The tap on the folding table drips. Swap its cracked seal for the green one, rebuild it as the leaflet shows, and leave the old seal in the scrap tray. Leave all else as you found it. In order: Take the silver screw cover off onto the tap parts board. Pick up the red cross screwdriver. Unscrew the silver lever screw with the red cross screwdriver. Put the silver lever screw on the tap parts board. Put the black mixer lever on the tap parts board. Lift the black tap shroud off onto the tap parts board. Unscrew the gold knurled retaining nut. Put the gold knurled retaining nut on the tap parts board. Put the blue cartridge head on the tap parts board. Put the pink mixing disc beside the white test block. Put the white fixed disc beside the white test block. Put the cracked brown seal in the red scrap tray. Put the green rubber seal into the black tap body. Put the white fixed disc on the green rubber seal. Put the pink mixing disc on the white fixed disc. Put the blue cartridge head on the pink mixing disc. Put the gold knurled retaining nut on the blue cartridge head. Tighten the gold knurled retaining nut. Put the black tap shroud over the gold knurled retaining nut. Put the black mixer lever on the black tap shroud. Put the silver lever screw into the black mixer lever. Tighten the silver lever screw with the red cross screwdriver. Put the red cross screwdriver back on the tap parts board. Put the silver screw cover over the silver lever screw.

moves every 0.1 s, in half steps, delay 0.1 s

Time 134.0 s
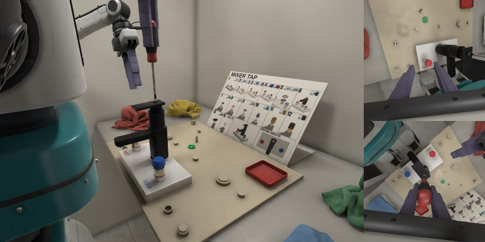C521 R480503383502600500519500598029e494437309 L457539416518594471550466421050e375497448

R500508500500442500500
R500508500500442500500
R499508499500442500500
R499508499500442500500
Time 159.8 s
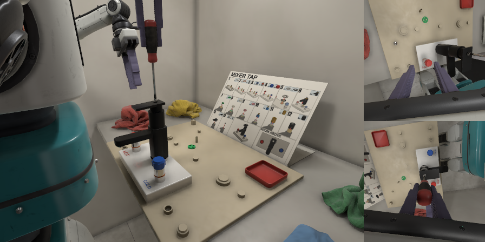C521 R479503382500600502405500468029e500440310 L457539416518594471550466421050e375497448

R501510501499446501500
R501508501499446501500
R500508500500446500500
R500508500500448500500
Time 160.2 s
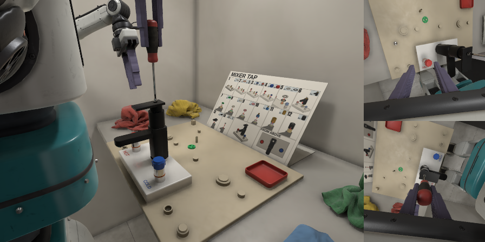C521 R479503382499600501425500433029e503444311 L457539416518594471550466421050e375497448

R500508500500448500500
R501508499500446500500
R501508499500446500500
R501508499500446500500
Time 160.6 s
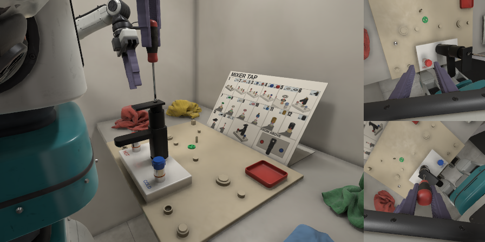C521 R479503382499600501457500410029e507447312 L457539416518594471550466421050e375497448

R501508499500446500500
R500508503497448500500
R500508503497448500500
R500508500500446500500
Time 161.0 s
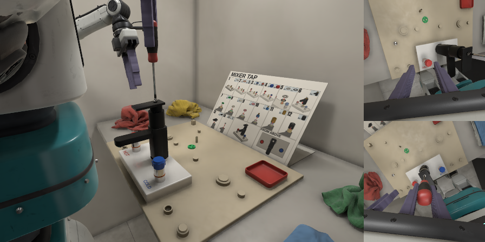C521 R479503382498600500496500400029e509450314 L457539416518594471550466421050e375497448

R500508500500446500500
R500508500500448500500
R501508499500448500500
R501508499500446500500
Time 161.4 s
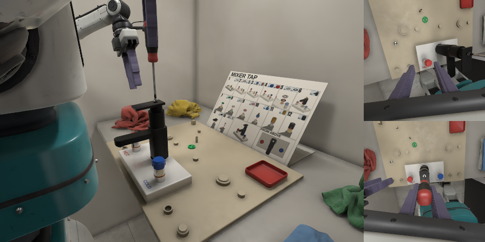C521 R480503382498600500535500406029e510453316 L457539416518594471550466421050e375497448

R501508499500446500500
R499508501499446499500
R500508503497446500500
R503508500499448501500
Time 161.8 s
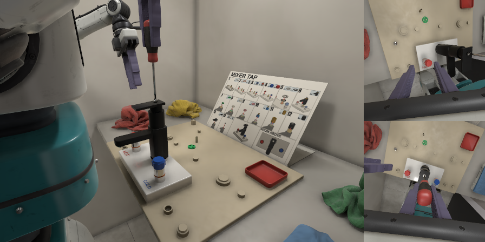C521 R480503382499600500569501428029e512456318 L457539416518594471550466421050e375497448

R501508499500448500500
R500508500500446500500
R499508501499446499500
R501508499500448500500
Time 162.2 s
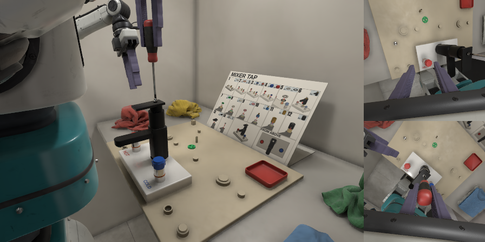C521 R480503382499600499592501461029e513459319 L457539416518594471550466421050e375497448

R501504499500462500500
R500498500
R500496503497502500500
R501498499500508500500
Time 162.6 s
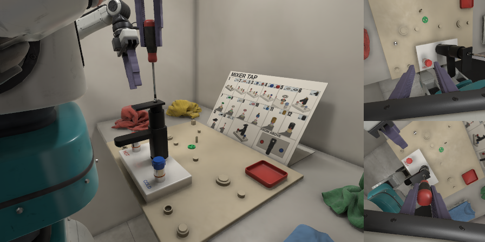C521 R480503382500600499599500486029e513461320 L457539416518594471550466421050e375497448

R500498500500508500500
R501496501
R500496500
R500496500
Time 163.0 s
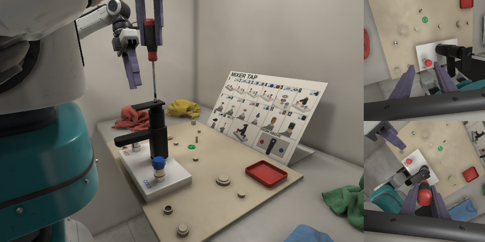C521 R480503382499600498598500481029e513461320 L457539416518594471550466421050e375497448

R500496500
hold
hold
hold
hold
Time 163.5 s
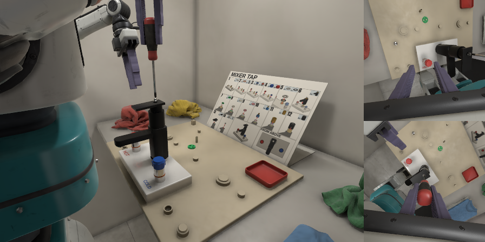C521 R480502382499600498598500481029e513460320 L457539416518594471550466421050e375497448

hold
Re499492496
R500500500500506500500
R501498499500536500500e488464479
R501500499500568500500e482452473
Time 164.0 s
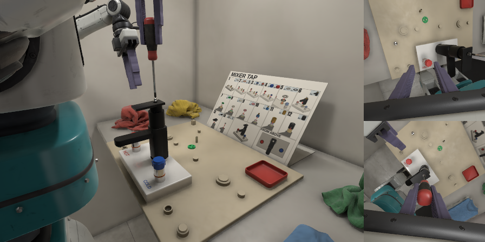C521 R480502382499600498597500476029e512459320 L457539416518594471550466421050e375497448

R499498499501582499500e486466480
R499498501500582500500e488478487
R499498501500582500500
R500500500500582500500
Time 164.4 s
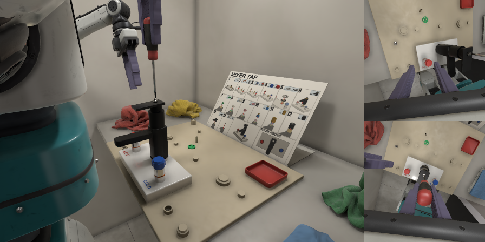C521 R480502382499600499565500424029e509451315 L457539416518594471550466421050e375497448

R500500500500582500500
R500500500500584500500
R499500501500584500500e483476485
R500500500500582500500e482474484
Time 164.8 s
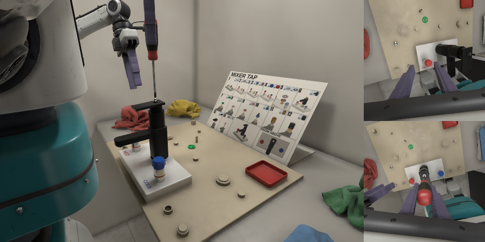C521 R480502382498600499507500400029e506447314 L457539416518594471550466421050e375497448

R499498499501582499500e483478485
R499500499501584499500
R503500500500584500500
R501498501500582500500
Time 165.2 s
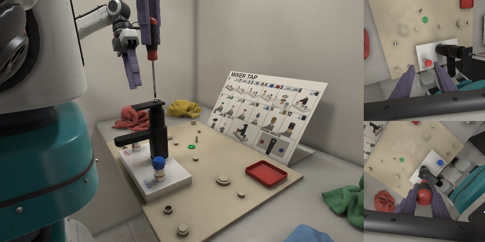C521 R479502382499600501446500416029e502442311 L457539416518594471550466421050e375497448

R499498501500582500500
R500498500500584500500
R500500500500584500500
R503500500500582500500
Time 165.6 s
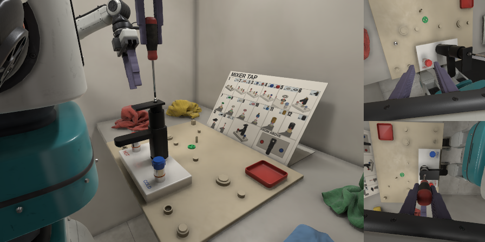C521 R479502382500600501406500465029e498439309 L457539416518594471550466421050e375497448

R501500499501582499500e469480491
R499498499501578499500e466482491
R500498500500548500500e479490498
R501500501500516500500
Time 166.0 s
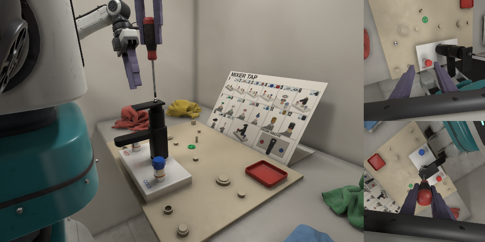C521 R479502383501600502403500523029e492435307 L457539416518594471550466421050e375497448

R500500500
hold
hold
hold
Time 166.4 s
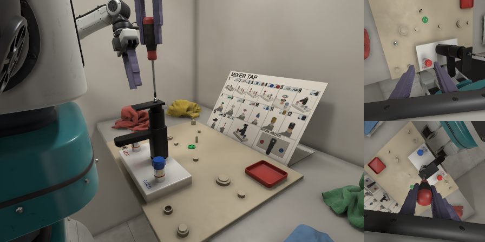C521 R479502383501600502403500525029e491434307 L457539416518594471550466421050e375497448

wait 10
R499500501
R499502501
R500506500
R500506500
R500504500
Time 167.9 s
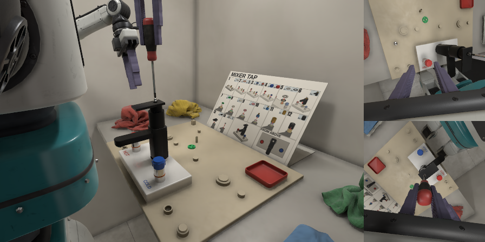C521 R479503383501600502403500525029e491435308 L457539416518594471550466421050e375497448

R500506500
R500506500
R500508500
hold
R500506500
hold
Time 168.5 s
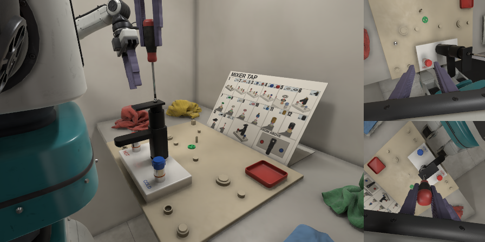C521 R479503383501600502403500525029e491435308 L457539416518594471550466421050e375497448

R500504500
R501500501
hold
R500500500
hold
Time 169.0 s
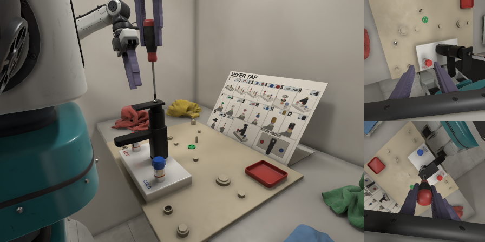C521 R479503383500600501403500525029e491435308 L457539416518594471550466421050e375497448

hold
hold
R500502500
R500504500
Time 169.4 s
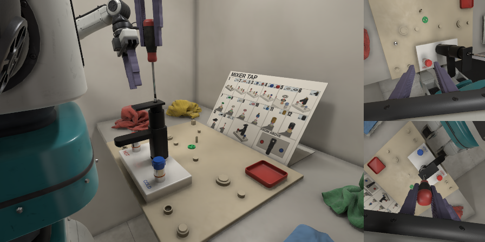C521 R479503383501600502403500525029e491435308 L457539416518594471550466421050e375497448

hold
R500504500500496500500
R500504500500490500500
R500504500500486500500
R500504500500484500500
R500500500500506500500
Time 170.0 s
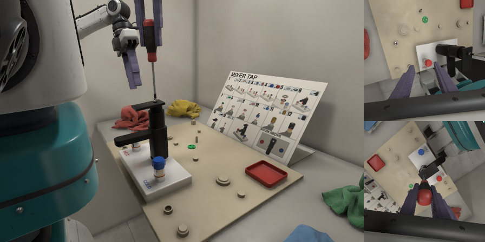C521 R479503383501600502402500519029e492435308 L457539416518594471550466421050e375497448

hold
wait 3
R500500500
R500502500
R500506500
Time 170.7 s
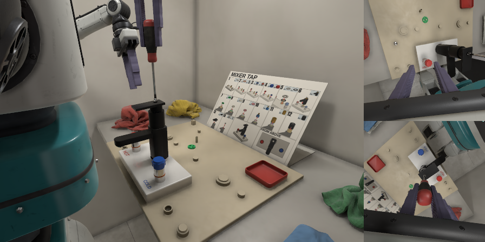C521 R479503383501600502402500522029e492435308 L457539416518594471550466421050e375497448

R500508500
hold
R500506500
hold
hold
R500504500
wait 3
R500506500
R500508500
hold
hold
R500510500500488500500
R500510500500466500500
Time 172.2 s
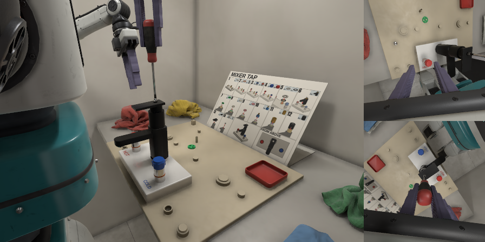C521 R479503383501600502402500522029e492435308 L457539416518594471550466421050e375497448

R500510500500450500500
R501508501499444501500
R501510501499444501500
R501510499500444500500
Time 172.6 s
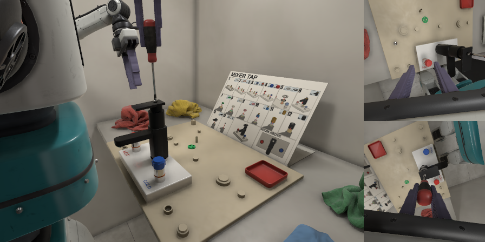C521 R479503383500600502401501489029e496437308 L457539416518594471550466421050e375497448

R500508500500444500500
R501508499500446500500
R501508499500446500500
R501510499500444500500
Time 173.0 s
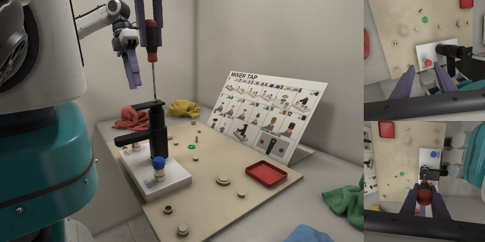C521 R479503382500600502413501450029e501440309 L457539416518594471550466421050e375497448

R500510503497444500500
R500508503497444500500
R501508499500444500500
R501510499500444500500
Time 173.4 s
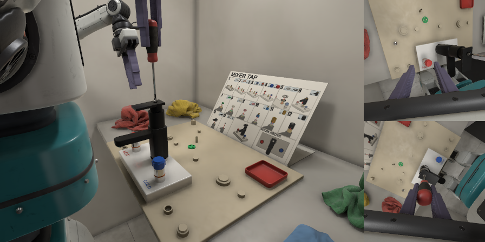C521 R479503382499600501442500419029e504444311 L457539416518594471550466421050e375497448

R501508499500446500500
R499508501499446499500
R500510500499444499500
R503510500499444501500
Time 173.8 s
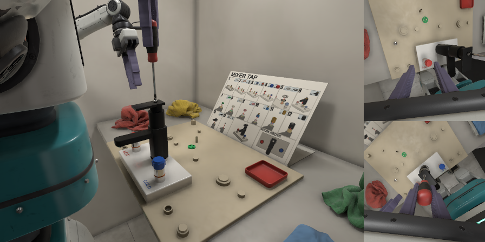C521 R479503382499600501479501402029e507447313 L457539416518594471550466421050e375497448

R503508500499444501500
R501508499500444500500
R499510501499444499500
R499508501499446499500
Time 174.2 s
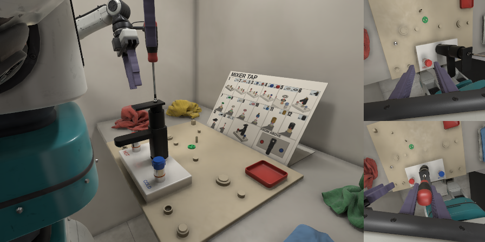C521 R479503382499600501521501402029e510451314 L457539416518594471550466421050e375497448

R501508499500446500500
R503510500499444501500
R504508502499444501500
R500508500499444499500
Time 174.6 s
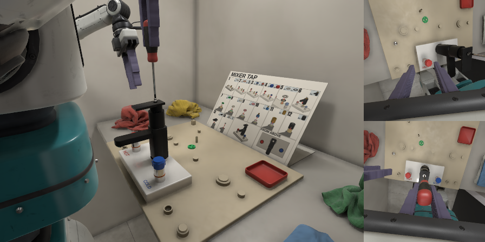C521 R480503382499600500559501419029e511454316 L457539416518594471550466421050e375497448

R499510501499444499500
R501510499500444500500
R501508499500446500500
R501508499500446500500
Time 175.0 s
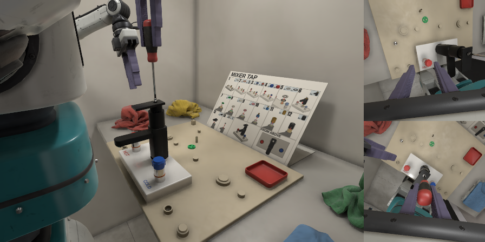C521 R480503382499600499587500451029e512457318 L457539416518594471550466421050e375497448

R499508501499444499500
R500508500499444499500
R500504500499460499500
R504498502499486501500
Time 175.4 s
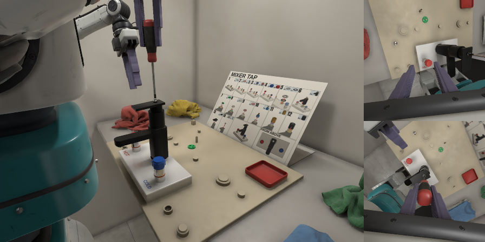C521 R480503382500600499599500490029e513460320 L457539416518594471550466421050e375497448

R504498502499502501500
R500498500500508500500
R499498499
R500496500500504500500
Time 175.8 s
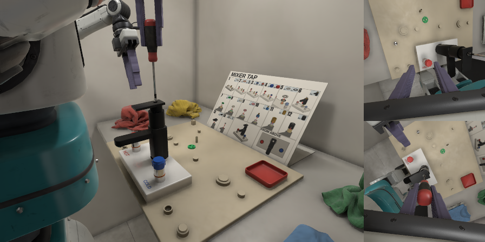C521 R480503382499600499600500493029e513461320 L457539416518594471550466421050e375497448

R500496500500502500500
R499496499
R499496499
hold
